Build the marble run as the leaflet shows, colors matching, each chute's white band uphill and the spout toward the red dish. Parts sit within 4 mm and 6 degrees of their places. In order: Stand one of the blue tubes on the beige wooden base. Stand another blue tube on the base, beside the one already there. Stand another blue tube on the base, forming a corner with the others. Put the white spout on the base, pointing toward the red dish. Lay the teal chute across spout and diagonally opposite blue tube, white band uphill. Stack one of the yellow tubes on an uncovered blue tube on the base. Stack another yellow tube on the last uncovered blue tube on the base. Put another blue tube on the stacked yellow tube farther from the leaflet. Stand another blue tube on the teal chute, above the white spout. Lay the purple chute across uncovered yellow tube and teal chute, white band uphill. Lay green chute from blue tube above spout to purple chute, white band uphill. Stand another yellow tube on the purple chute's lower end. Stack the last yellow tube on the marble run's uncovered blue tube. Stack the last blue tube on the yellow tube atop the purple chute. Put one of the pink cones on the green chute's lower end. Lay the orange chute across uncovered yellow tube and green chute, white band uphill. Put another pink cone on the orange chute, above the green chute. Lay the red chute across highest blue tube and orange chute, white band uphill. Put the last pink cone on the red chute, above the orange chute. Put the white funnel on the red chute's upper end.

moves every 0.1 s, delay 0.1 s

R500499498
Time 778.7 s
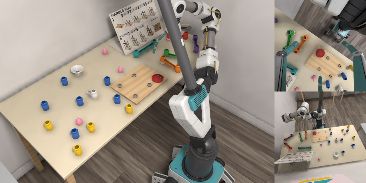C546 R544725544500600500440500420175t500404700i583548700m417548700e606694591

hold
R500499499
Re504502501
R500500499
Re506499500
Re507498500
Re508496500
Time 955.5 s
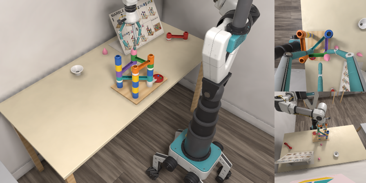C546 R489707538504600496468505595055t500465700i529517700m471517699e561628589

R464522547504537501500e490511495
R467530544504537501500
R472540538503537501500
R476549532503536502500
R481556525502533502500
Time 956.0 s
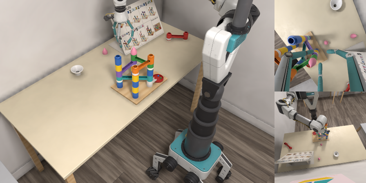C546 R474719559502600498527501596056t500465700i529517700m471517699e557634587

R485560519502529502500
R489564513502520502500
R493566509
R496561505
R498551502
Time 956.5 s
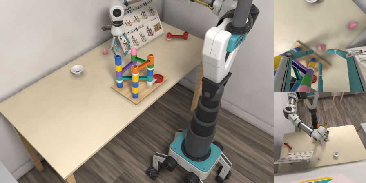C546 R468743566500600500556500583056t500465700i529517700m471517699e553649585

R500537500
R500524499
R500512499
R500505499
hold
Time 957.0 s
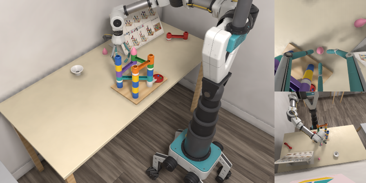C546 R467759568500600500556500583056t500465700i529517700m471517699e551658583

hold
hold
R501508498
R501518498
R501533498
R501543499
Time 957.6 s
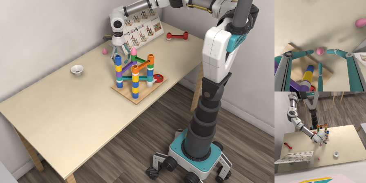C546 R467760567500600500556500583056t500465700i529517700m471517699e551660583

R500541499500500500500
R501532499t500503500i497498500m502498500
R500518498t500509500i492496500m507496500
R500509499t500512500i489494500m510494500
Rt500502500i498499500m502499500
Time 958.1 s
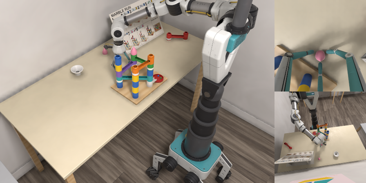C546 R468776567500600500556500583048t500469700i526515700m473516699e550669580

Rt500506498i492495498m508495498
Rt500511496i486492495m515492495
Rt500518495i478487492m522488493
hold
Rm520488493
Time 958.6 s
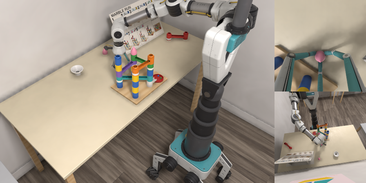C546 R468777567500600500556500583033t500477698i520511699m480512699e549670580

R501492499t500514496e499494501
R501482499
R501466499
R501451497
R501438497
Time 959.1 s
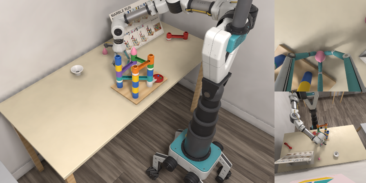C546 R468771568500600500556500583032t500478698i519511699m480512699e550666581

R503433496
R505432495
R507432493
R509432492
R511432490i479489492e511460505
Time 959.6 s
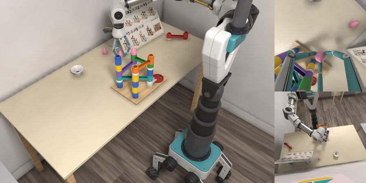C546 R469744566499600500556500583032t500478698i519511699m480512699e553650586

R515434488
R519436484
R525440479
R531444475m521489493
R537453470
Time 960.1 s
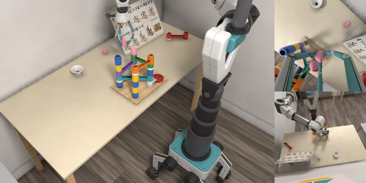C546 R477717560499600500556500583032t500478698i519511699m480511699e560633589

R543464465
R549476462e524477509
R552485459e522481508
R553490458e520484507
R553493457e518485505
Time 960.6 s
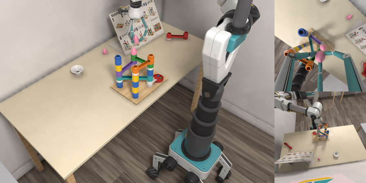C546 R496705546499600500556500583032t500478698i519511699m480511699e570621592

R550498460
R544505464
R533513474i479489493m522490493
R519518484
R508518493
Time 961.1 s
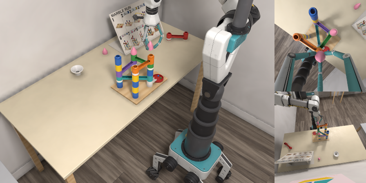C546 R514706532499600500556500583032t500478698i519512699m480512699e575616594

R502514497
R500508498
hold
hold
hold
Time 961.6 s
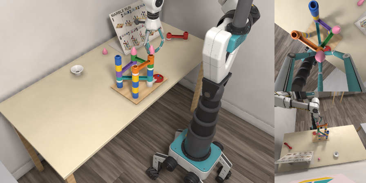C546 R515711531500600500556500583032t500478698i519512699m480512699e574619594

R500503498
R500507497
R500510497
R500511498
R500510498
R500509498
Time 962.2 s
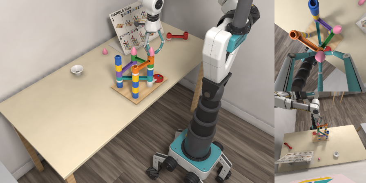C546 R515714531500600500556500583032t500478698i519512699m480512699e573620594

R500507498
R500506498
hold
R500502499
R500500499
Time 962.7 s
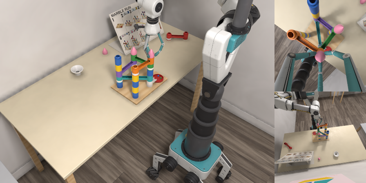C546 R515718531500600500556500583032t500478698i519512699m480512699e572622594

hold
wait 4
Rt500510498i483492495m517492495
R500498498t500503499i494497498m506497498
Rt500499500i501500500m499500500
R500497498t500499500i501501500m499501500
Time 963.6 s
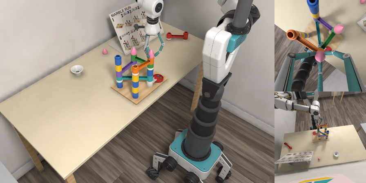C546 R515718531500600500556500583034t500477698i520512699m480512699e572622594

R500496499t500498500i501501500m499501500
R500492499t500498500i502501500m498501500
R500478499t500494500i506503500m495503500e506487498
R501463500501499499500t500498500i502501500m498501500
R505454511501497500500i501500500
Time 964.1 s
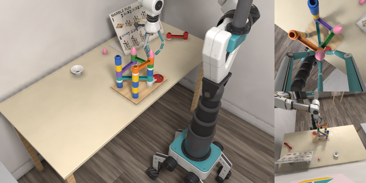C546 R515715531500600500556500583041t500473698i523514699m476514699e573621594

R512456524500495500500t500500501
R519473542500493500500
R524493554500492499500
R526511559500491499500e552519529
R526520561500491499500e552523527
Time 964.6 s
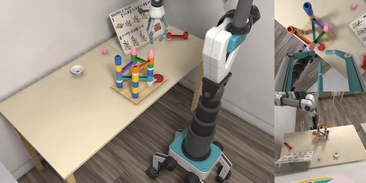C546 R520701543500600500550500587044t500472699i524514699m476515699e587617600

R526524560500491500500e552523523
R526525559501491500500
R526526559501492500500
R526526559501492500500
R525526560501492500500
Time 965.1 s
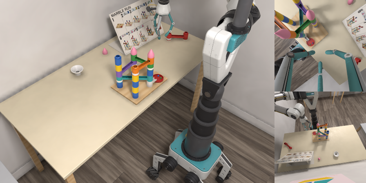C546 R532712571500600500538500593044t500472699i524514699m476515699e608626610

R526525560501491500500
R526526559501491499500e543521505
R526525559500491499500e540520503
R526525559501491500500e538519501
R526525560501492500500e535519500
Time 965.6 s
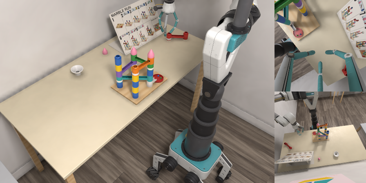C546 R542723597500600499525500597044t500472699i524514699m476515699e627636613

R526526560501492500500e530518499
R526525560501492500500e527515498
R526525560501491500500
R526525560501491500500
R526525560501491500500
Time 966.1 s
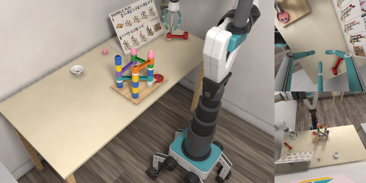C546 R552734620500600500515500599044t500472699i524514699m476515699e639643613

R526525560501491500500
R526525560501491500500
R526525559501492500500e500512501
R526526559501492500500e494511502
R525526557501492500500
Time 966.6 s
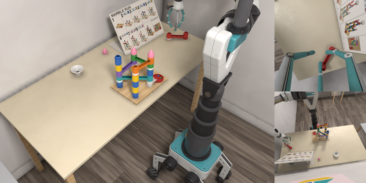C546 R564746648500600499501501600044t500472699i524514699m476515699e643649613

R521527549501493500500
R516526536501494500500
R510523521
R504518509
hold
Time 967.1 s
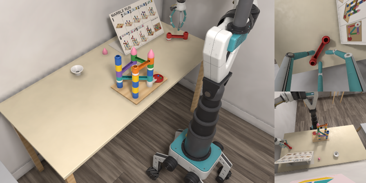C546 R571757666501600499492501600044t500472699i524514699m476515699e638654614

R500504499
hold
hold
hold
R501507497
R501517496500499501500
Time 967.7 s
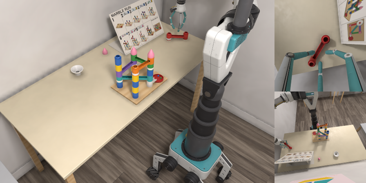C546 R571760666500600500492500600044t500472699i524514699m476515699e638656614

R501529496
R500535498
R500532498
R500525498t500503500i498499500m501499500
R501514498t500508500i493496500m506496500
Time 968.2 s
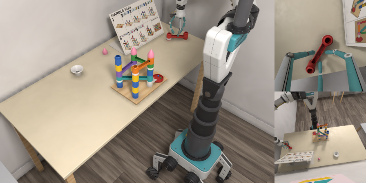C546 R571771665500600499491501600044t500472699i524514699m476515699e635661614

R501506498t500512500i490494500m509494500
Rt500511500i490494500m509494500
Rt500502499i498499499m501499499
R500500499t500508496i493494496m507494496
R500500499t500514494i486489493m515489493
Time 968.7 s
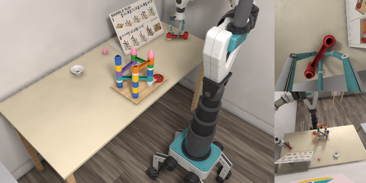C546 R571775665500600500491500600028t500480700i516511700m482511700e635662614

Rt500517494i484487493m517488493
Rm513488495
R500492498i490487495m507489497
R500481498t500516495i492487496m506488497
R496466495500501500500i487489494m511490495
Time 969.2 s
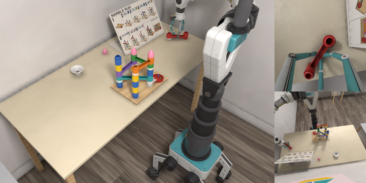C546 R571775665500600500491500600019t500480698i511510697m490510696e634663614

R489453488500504500500e506479500
R479447478500507500500
R469450468500508500500i492489496m508489496
R462458461499508500500i494488496
R458465456499508500500
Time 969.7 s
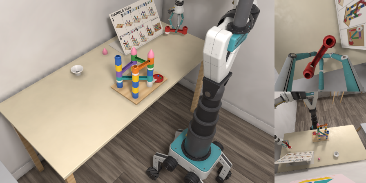C546 R566758660499600500497500600017t500480699i507510696m492510696e637654614

R456470453499509500500
R456473451499509500500e478486502
R457474450499509500500i494487497m506488497
R458475449499508500500
R458475448499508500500
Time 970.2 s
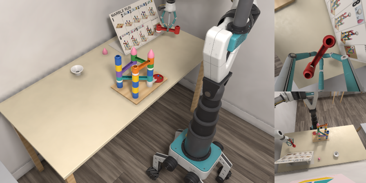C546 R548746641499600499510501600016t500480699i507510696m492509696e630648615

R460475448499508500500t500517495i495486496
R460474447499509501500
R461474446499509501500e471485497
R462475445499509501500i490490495m508491496
R464475445499508500500
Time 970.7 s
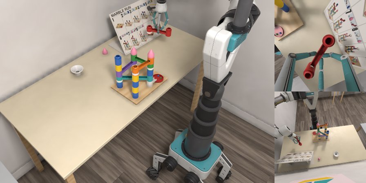C546 R530736620498600498522502598016t500479699i508509697m493509696e618643614

R464474445499508500500
R465474444499508500500
R466475443499509501500
R467475442499509501500
R469475442499509501500e464485488
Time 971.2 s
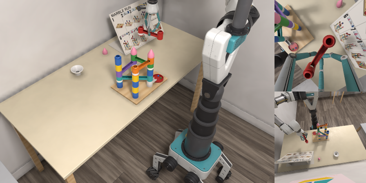C546 R515726597498600498534503594016t500480699i506509696m493509696e603636611

R470474441499508500500e463484486
R471475440499508500500e462482483
R472476440499508500500i493489496
R472475439499509501500
R473475439499509501500
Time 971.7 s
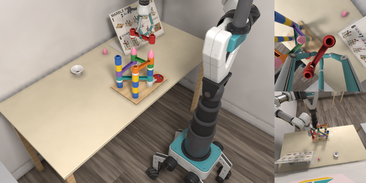C546 R502716573497600497545504589016t500480699i506509696m493509696e587629605

R475475438499509500500
R476475438499508500500
R477476438498508500500e465484471
R478476438499508501500
R479478436499509501500
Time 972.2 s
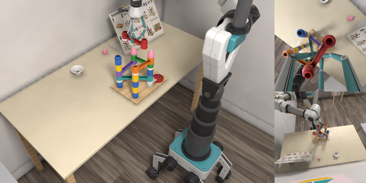C546 R492706548497600496556505583016t500480699i506509696m493509696e571622594

R480482435499509501500
R482493440499507500500
R485508450499505500500
R491520465499504500500i493488496m507489496
R495524481
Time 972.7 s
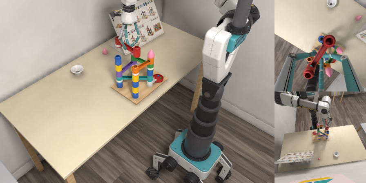C546 R483701523496600496565506576016t500480699i506509696m494509696e557618579

R499521492
R500515497
R501509499
hold
hold
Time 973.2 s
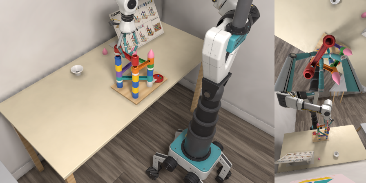C546 R482709518496600495566507575016t500480699i506509696m493509696e553622577

R500499498
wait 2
R500503499500499500500
R500506499
R500509499i494487496
R500509499
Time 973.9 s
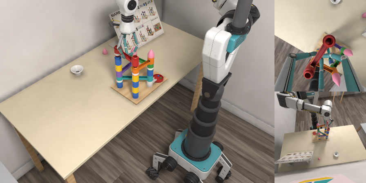C546 R482710518496600495566507575016t500480699i506509696m493509696e553622578

R500509499
R500508499i492490495m507490496e498502499
R500507499
R500506498
R501504498500499500500
